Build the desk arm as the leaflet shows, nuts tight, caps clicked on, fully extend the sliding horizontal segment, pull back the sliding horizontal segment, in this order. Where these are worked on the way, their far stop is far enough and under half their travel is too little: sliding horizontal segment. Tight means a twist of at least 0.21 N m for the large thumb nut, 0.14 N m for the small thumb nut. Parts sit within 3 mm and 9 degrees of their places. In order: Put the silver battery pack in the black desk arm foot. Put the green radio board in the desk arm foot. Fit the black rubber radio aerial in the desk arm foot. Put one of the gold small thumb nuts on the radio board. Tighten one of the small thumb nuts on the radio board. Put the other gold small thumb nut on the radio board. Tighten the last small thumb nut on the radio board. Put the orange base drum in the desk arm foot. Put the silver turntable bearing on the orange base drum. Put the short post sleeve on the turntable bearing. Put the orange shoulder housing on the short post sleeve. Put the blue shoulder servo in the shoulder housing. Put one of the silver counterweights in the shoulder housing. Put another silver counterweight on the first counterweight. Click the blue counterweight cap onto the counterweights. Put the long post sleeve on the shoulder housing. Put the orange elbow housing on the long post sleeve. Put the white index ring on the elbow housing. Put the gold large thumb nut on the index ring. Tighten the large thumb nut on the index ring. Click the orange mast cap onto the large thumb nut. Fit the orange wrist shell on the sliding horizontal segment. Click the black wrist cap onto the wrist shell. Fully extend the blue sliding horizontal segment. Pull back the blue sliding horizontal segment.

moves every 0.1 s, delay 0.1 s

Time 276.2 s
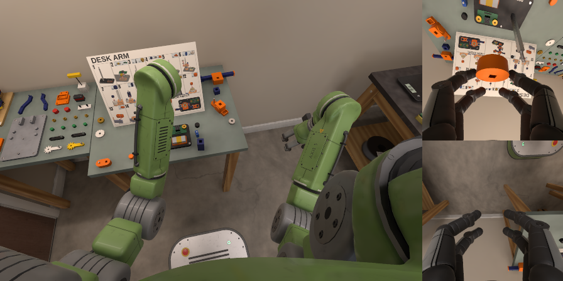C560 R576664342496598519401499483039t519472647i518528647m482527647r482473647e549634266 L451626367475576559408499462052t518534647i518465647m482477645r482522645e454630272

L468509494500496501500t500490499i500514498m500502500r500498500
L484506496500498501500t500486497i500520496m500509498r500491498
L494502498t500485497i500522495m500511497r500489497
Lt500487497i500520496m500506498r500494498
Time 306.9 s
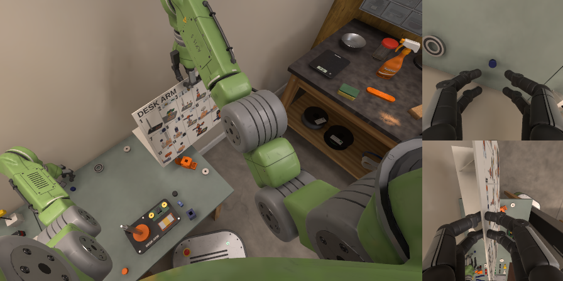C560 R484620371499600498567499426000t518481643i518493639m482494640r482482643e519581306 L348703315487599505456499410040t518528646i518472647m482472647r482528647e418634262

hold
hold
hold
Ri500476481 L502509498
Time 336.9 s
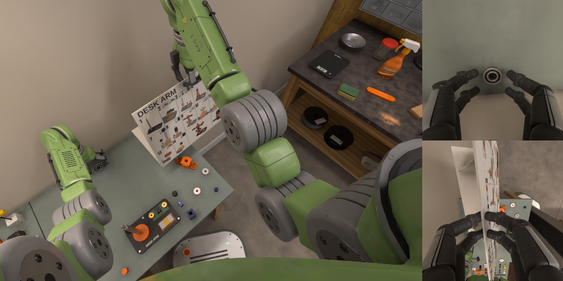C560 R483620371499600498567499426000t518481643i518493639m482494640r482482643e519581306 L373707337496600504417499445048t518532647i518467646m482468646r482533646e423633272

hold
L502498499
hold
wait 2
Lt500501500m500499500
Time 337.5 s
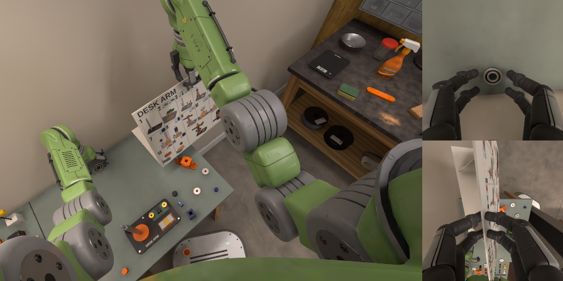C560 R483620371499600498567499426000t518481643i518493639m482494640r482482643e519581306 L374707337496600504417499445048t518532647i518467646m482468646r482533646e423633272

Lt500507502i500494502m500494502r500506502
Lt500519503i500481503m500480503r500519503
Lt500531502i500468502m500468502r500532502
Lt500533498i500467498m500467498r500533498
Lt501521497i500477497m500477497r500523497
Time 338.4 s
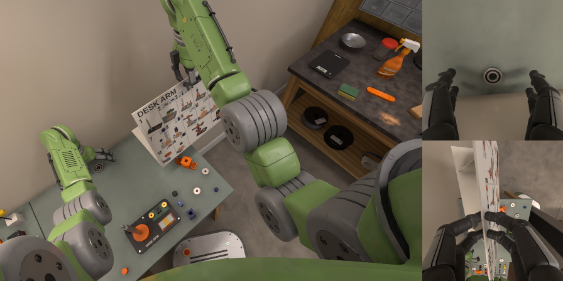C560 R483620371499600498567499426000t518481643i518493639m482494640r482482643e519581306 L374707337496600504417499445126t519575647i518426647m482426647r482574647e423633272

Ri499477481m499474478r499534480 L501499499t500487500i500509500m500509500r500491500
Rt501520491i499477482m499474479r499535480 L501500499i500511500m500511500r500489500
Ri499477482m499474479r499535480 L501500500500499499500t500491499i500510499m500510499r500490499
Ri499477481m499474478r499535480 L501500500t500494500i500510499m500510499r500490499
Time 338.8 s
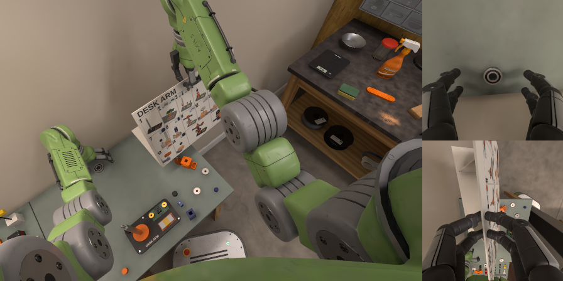C560 R483620371499600498567499426000t519481643i518493640m482494640r482482643e519581306 L374708337496600504417499444107t519561647i518438647m482438647r482562647e422632272

Ri499477481m499474478r499535480 L500500499500500500500t500495500i500511500m500511500r500490500
L501501498t500496500i500512500m500512500r500488500
L501500499t500495500i500512500m500512500r500488500
L501501499t500493500i500512495m500512495r500489496
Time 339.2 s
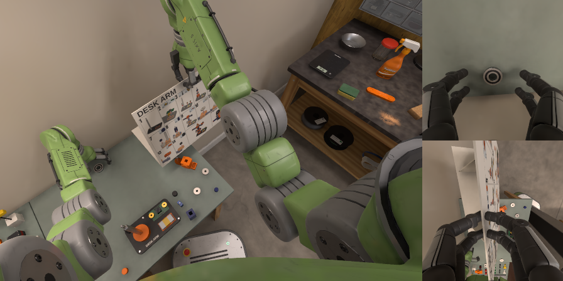C560 R483620371499600498567499426000t519481643i518493640m482494640r482482643e519581306 L374708337496600504417499444086t519554647i518452647m482452647r482548647e422632273

Lt500492500i500512489m500512489r500488490
L500501499t500491499i500511486m500511486r500488486
L500507500t500491495i500504493m500504493r500496493
L501514499t500491491i500503495m500502495r500497494
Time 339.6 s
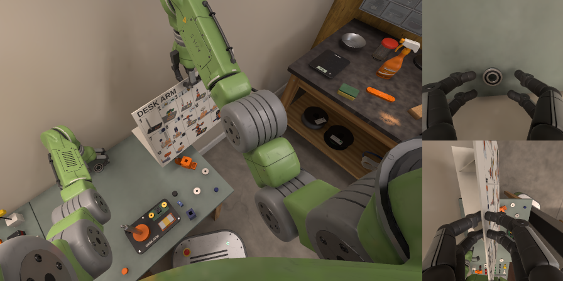C560 R483620371499600498567499426000t519481643i518493640m482494640r482482643e519581306 L373710337496600504417499444060t519543645i518466634m482467634r482534634e422632273

L502516499t500491488
L502514499t500496494i500501498m500501498
L502508499t500498496
Lt500498497
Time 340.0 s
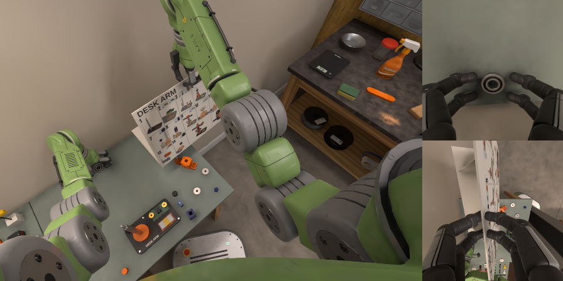C560 R483620371499600498567499426000t519481643i518493640m482494640r482482643e519581306 L373716337496600504417499444051t519535635i518468632m482467632r482532631e421632274

L501498498500500500500t500498501i500504499m500505499r500496499
L501498499t500501501i500500499m500500499r500501500
Lt500499499i500501500m500501500r500499500
Lt500499496i500498500m500498500r500502500
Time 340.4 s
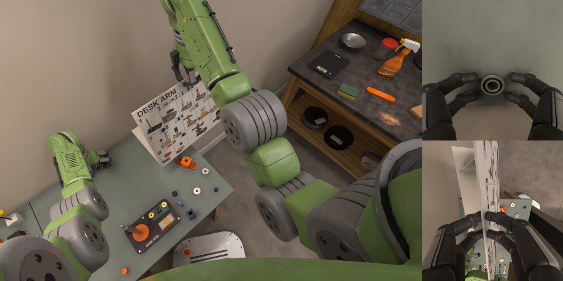C560 R483620371499600498567499426000t519481643i518493640m482494640r482482643e519581306 L373716337497600504417499444048t519533632i518469631m482469631r482531631e421632274

Lt500499497
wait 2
Lt500498500i500502499m500502499r500497499
L501499498t500496499i500506498m500506498r500494498
L501502498t500499500i500501500m500501500r500499500
L500505498t500501500m500498501
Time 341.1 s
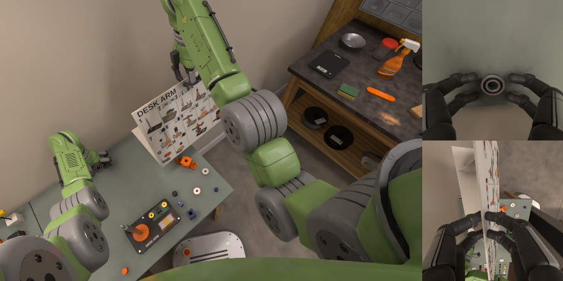C560 R483620371499600498567499426000t519481643i518493640m482494640r482482643e519581306 L373716337497600504417499444043t519530631i518471630m482471630r482529630e421632274

L500505499i500497501m500497501r500503501
L501502499
hold
hold
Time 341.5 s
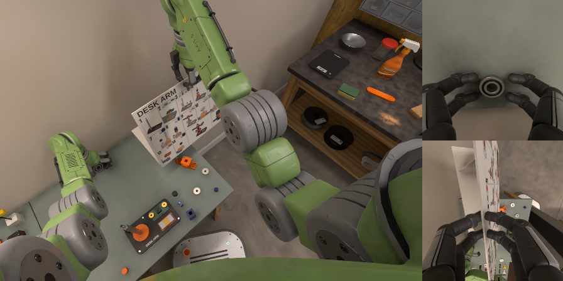C560 R483620371499600498567499426000t519481643i518493640m482494640r482482643e519581306 L373718337497600504417499444045t519531630i518470630m482469631r482531631e420631275

L501503498i500498501
L501504498
Li500497502
hold
hold
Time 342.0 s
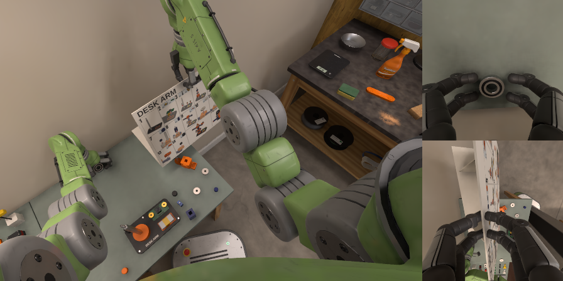C560 R483620371499600498567499426000t519481643i518493640m482494640r482482643e519581306 L372718338497600504417499444045t519531630i518469629m482469631r482531631e419631276

Lt500497501i500501502m500503500r500497500
Lt500494501i500504501m500505500r500495500
Lm500505500
Li500504501m500505500r500495500
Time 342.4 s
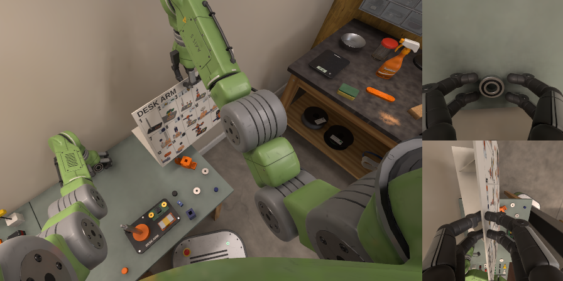C560 R483620372499600498567499426000t519481643i518493640m482494640r482482643e519581306 L373718338497600504417499444040t519527630i518471630m482472631r482528631e419631276

Lt500498501i500504501m500505500r500495500
L502504498i500504501m500505500r500495500
Lt500503501i500504501m500505500r500495500
Li500504501m500505500r500495500
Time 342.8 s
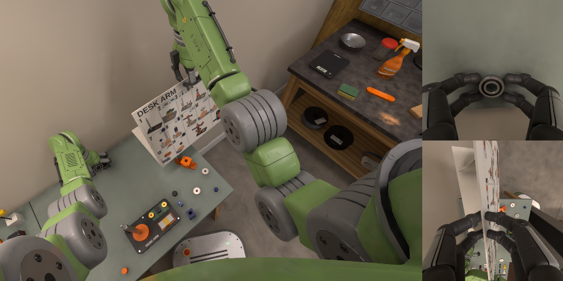C560 R483620371499600498567499426000t519481643i518493640m482494640r482482643e519581306 L372718338496600504417499444034t519525630i518475629m482478631r482522631e419631276

Li500504501m500505500r500495500
Li500504501m500505500r500501500
Li500504501m500505500r500501500
Lt500497501i500501501m500502499r500497499
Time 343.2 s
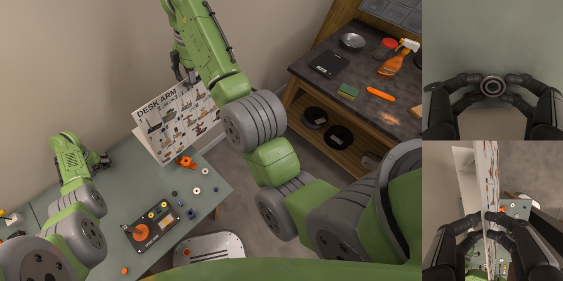C560 R483620371499600498567499426000t519481643i518493640m482494640r482482643e519581306 L373718338497600504417499444032t519527629i518479629m482483631r482520631e419631276

Lt500494499i500505498m500506496r500490496
Lt500491498i500510496m500510494r500486494
Lt500492498i500512495m500511494r500486493
Lt500492498r500488494
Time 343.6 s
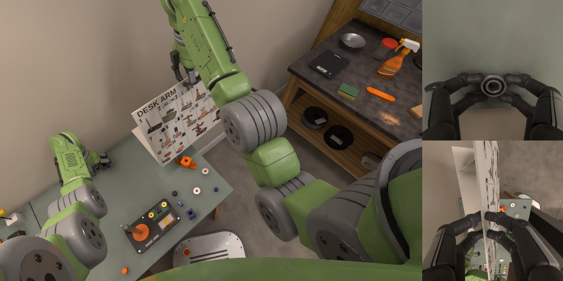C560 R483620371499600498567499426000t519481643i518493640m482494640r482482643e519581306 L373718338496600504417499444029t519524629i518479629m482486629r482516630e420631276

L502502498
L503499498i500511496
L503496498
L502493499
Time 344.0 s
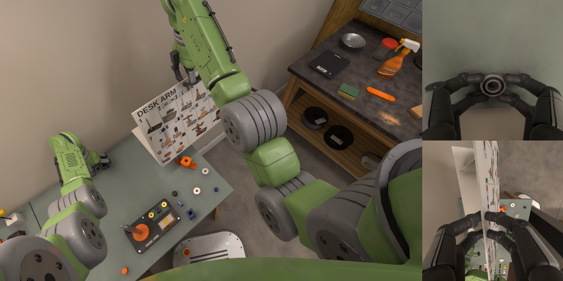C560 R483620371499600498567499426000t519481643i518493640m482494640r482482643e519581306 L373718337496600504417499444028t519524630i518480629m482487629r482515630e420631275

L501490499t500492496i500511495m500508496
L502488498
L502487498
L501488499
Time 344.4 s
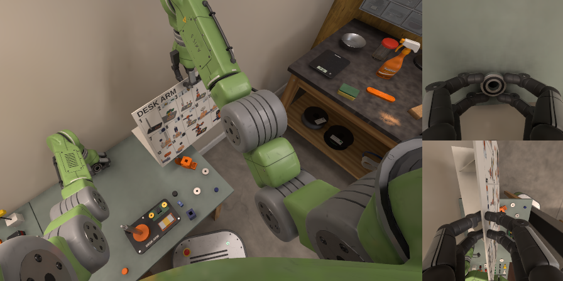C560 R483620371499600498567499426000t519481643i518493640m482494640r482482643e519581306 L373714337496600504417499444028t519523630i518480629m482488629r482515630e422632273

L500492499
L501496499i500511496m500506497
L501498499
Rt500520490m500475479
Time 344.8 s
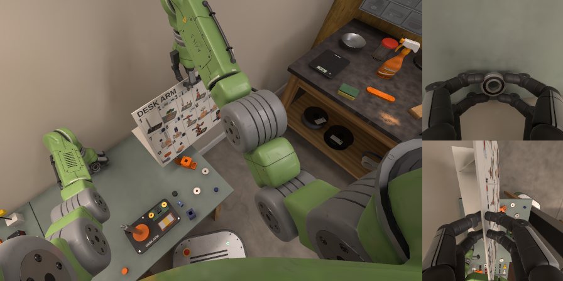C560 R483620371499600498567499426000t519481643i518493640m482494640r482482643e519581306 L373712337497600504417499444028t519523630i518480629m482488629r482515630e422632273

hold
L501496498
L498488494
L494478488
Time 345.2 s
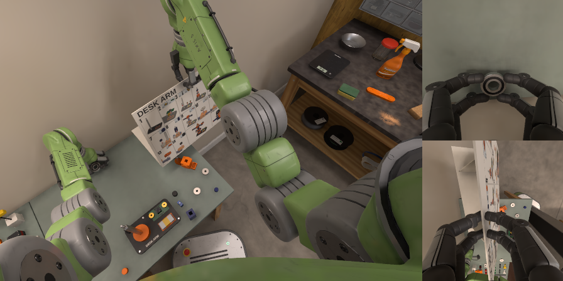C560 R483620371499600498567499426000t519481643i518493639m482494640r482482643e519581306 L373710336496600504417499444028t519523630i518480629m482488629r482515630e422632272

L488469477
L482463467
L477460458
L475460454
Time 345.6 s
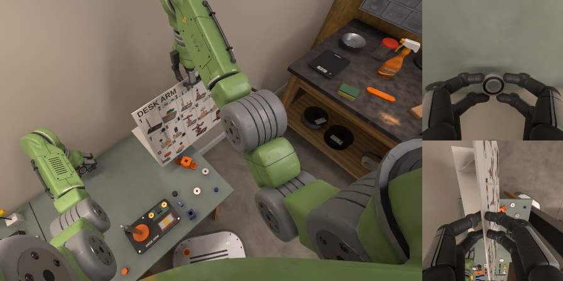C560 R483620371499600498567499426000t519481643i518493639m482494640r482482643e519581306 L366696324496600505417500444027t519523630i518480629m482488629r482515629e422634265

L475461453
L476462454
L475461454t499492495m500505498r500491496
L474460454
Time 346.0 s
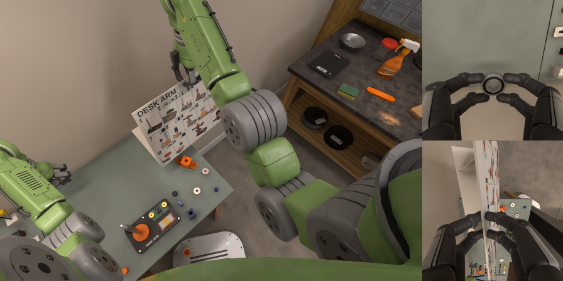C560 R483620371499600498567499426000t519481643i518493639m482494640r482482643e519581306 L355681306496600505417500444028t519523630i518480629m482488629r482514630e420632258

L474459455
L475460455
L474460456
L474460456
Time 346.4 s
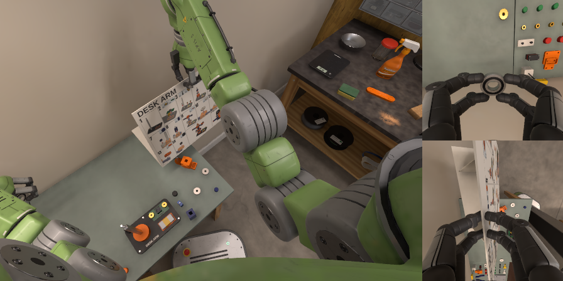C560 R484620371499600498567499426000t519481643i518493639m482494640r482482643e519581306 L345665288496600505417500444028t518524630i518480629m482487629r482514630e414626253

L475459457
L477459457
L477460456
L477461455
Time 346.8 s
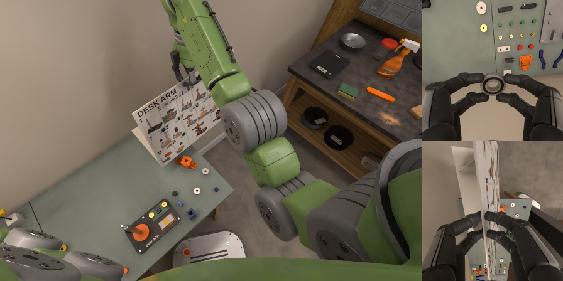C560 R484620372499600498567499426000t519481643i518493639m482494640r482482643e519581306 L334649271497600505417500444028t518524630i518480629m482487629r482514630e406614248

L477462457
L477464460
L480470466
L486478474
